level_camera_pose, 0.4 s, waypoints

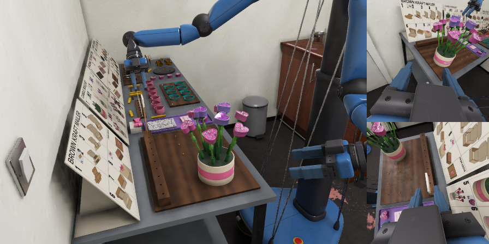R -208 415 1086, 16 75 -64, -97 1 -24, 30. L 266 455 577, -86 36 37, 40 0 92, 73. Base. Camera 660, -3 48 88, 100 6 0
R448604521516575436403501476030 L566614394414536537540500592073 B500500500

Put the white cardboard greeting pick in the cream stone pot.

R451616512516575436403500477030 L567614394
